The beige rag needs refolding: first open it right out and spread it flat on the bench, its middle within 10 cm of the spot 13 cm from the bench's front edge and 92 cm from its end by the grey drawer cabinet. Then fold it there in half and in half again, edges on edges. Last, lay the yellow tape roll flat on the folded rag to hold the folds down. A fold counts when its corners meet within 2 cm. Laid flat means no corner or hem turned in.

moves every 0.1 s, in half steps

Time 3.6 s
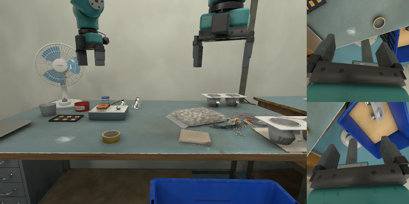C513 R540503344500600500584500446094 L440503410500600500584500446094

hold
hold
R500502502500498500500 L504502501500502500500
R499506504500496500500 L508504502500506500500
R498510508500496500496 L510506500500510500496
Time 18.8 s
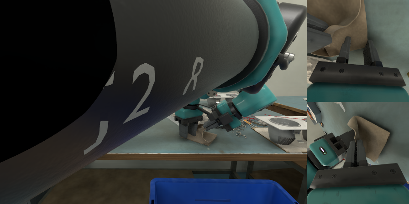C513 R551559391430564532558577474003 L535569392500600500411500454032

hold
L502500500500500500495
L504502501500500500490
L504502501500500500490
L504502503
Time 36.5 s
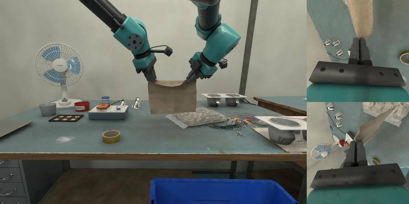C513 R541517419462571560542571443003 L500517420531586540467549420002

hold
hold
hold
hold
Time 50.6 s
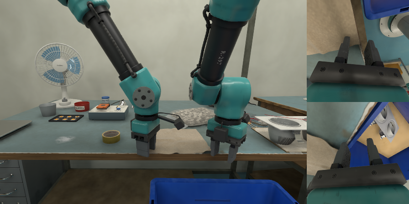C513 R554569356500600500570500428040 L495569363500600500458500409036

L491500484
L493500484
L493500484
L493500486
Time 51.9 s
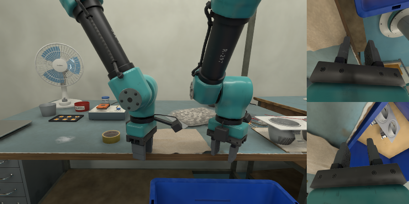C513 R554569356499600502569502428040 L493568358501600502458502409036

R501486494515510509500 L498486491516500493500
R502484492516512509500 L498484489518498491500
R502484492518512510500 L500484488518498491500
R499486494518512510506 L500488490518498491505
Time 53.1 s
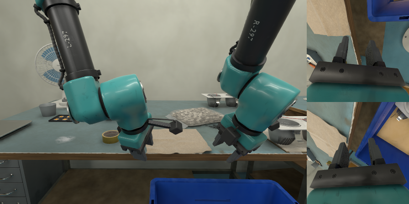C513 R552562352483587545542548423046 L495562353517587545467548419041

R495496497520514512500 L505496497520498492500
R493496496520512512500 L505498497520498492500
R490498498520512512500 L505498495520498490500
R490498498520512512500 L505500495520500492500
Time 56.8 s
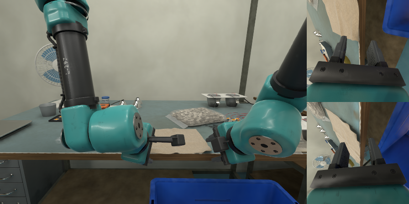C513 R546563356482564574515577437050 L498564356527565572478576439048

R491520525 L507518524
R493522523 L506522524
R494524521 L504524521502500500507
R495526517 L503526515
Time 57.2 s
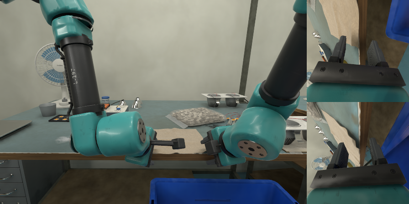C513 R545568361482564574515576437051 L499569361526564572477577440054

R497524514500500500504 L502524511
R498524508 L500522508
R499522506 L499522506
R499520504 L501518504
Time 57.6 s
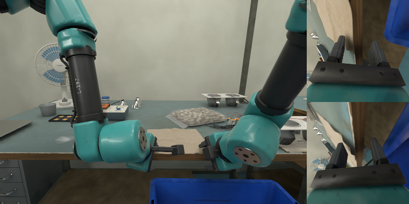C513 R544573363482565574515576437055 L499573362526564572477577440055

R500516502 L502514502
R502510500 L500510500
R502506500 L500508500
hold
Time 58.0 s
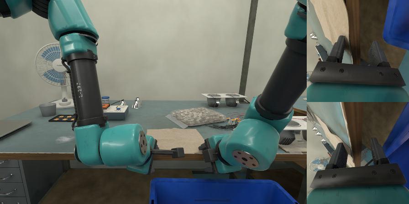C513 R544575363482564574515577438055 L500575362527564572478577440055

R500504500500500500500
L500504500498500500500
hold
hold
R498504498
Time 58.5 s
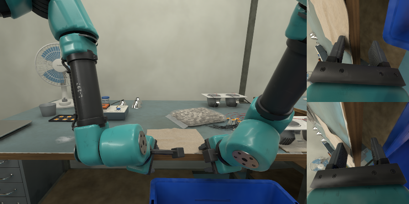C513 R544575363482564575515577438055 L500575362527564572478577440055

R499504496 L498502498
R500504492 L499502494
R500502488 L500502490
R499502485 L498504487
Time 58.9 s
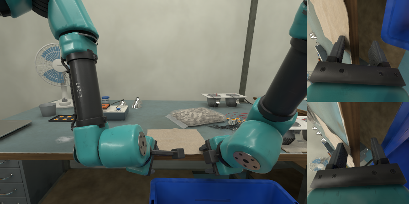C513 R544575361482564575515577438055 L499575361527564572478577440055

R499502485 L499504485
R499502484 L499502484
R499502484 L499502484
R499502484 L499502484
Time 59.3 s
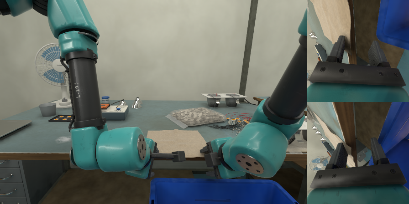C513 R544575358482564575515577438055 L499575358527564572478577440055

R501502486 L499502484
R501502486 L499502485
R498502487 L500502488
R498502491
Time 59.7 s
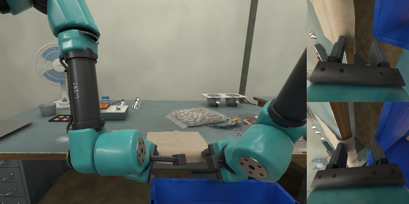C513 R544575355482564575515577438055 L499575355527564572478577440055

R499502496 L501500496
hold
hold
hold
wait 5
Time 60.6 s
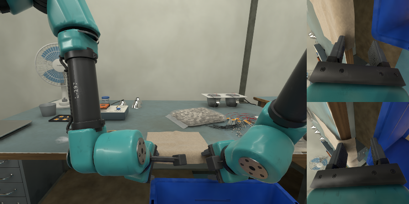C513 R544575355482564574515577438055 L499575355527564572478577440055

R499496504500500500510 L501496504500500500510
R498494510 L502494509
R497494516 L505496515
R496498518 L506498520
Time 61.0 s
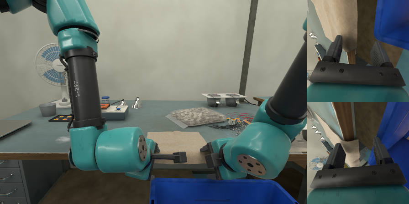C513 R544574357482564574515577438065 L500574356527564572478577440065

R495500524 L506500524
R495500527 L507500528
R494500529 L508500530
R495500527 L509498528
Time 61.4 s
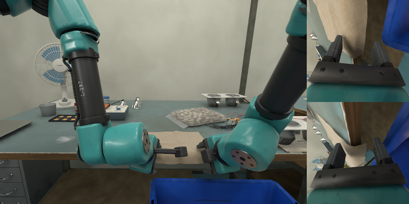C513 R543574363482564574515577438065 L502574363527564572478577440065

R495500524 L506500524
R496500518 L504498519
R498496508 L503496507
R500492498 L500492498
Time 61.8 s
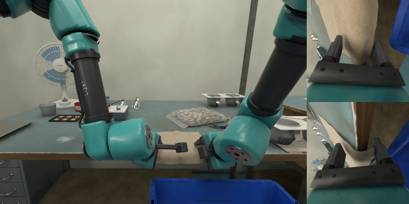C513 R542574366482564574515577437065 L503574366527564572478577440065

R502492492 L500494492
R500494492 L500494490
R500494490 L500494490
R500492488 L500492490
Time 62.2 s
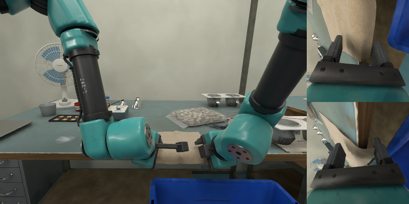C513 R542573365482564574515577438065 L502572364527564572478577440065

R500490490 L502490490
R500488492 L502488492
R499490494 L499490494
R499490494 L499490494
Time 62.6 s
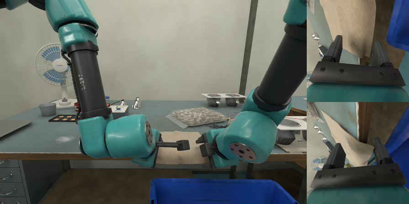C513 R542570363482564574515577438065 L503570363527564572478577440065

R499492496 L501492496
R500492498 L501494496
hold
hold
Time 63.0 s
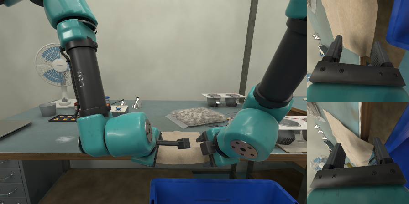C513 R542569362482564574515577438065 L503569362527564572478577440065

hold
R501498496500500500495 L500498498500500500495
R501496494500500500487 L498496498500500500487
R501496494 L499496496
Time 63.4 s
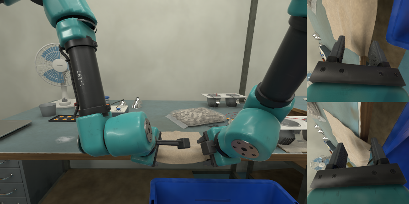C513 R542568361482564574515577438055 L503568361527564572478577440055

R501498496500500500488 L499498496500500500488
R501498494 L497498493
R501498494500500500491 L497498495500500500491
R501500494 L499498496
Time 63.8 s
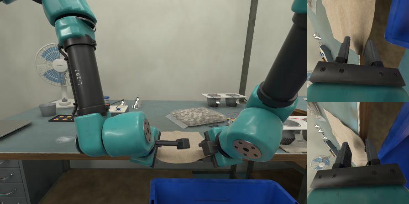C513 R542568360482564575515577438035 L502568360527564572478577440034

R501500496500500500492 L499498496500500500491
L497500495
R502498498500500500492 L496500497500500500492
R503500496
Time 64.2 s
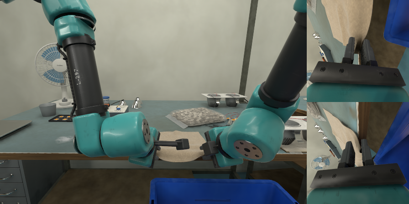C513 R543568359482564575515577438018 L502568359527564572478577440018

R503500496500500500492 L498500498500500500492
R501502496 L496502497
R501502496500500500490 L497504495500500500495
R501504496 L499504496500500500495
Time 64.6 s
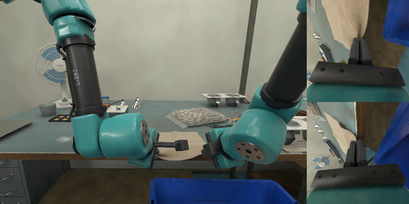C513 R543568359482564575515577438002 L501568359527564572478577440003

R503504496 L499504496
R502504498 L498504498
hold
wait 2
R500498500 L500498500
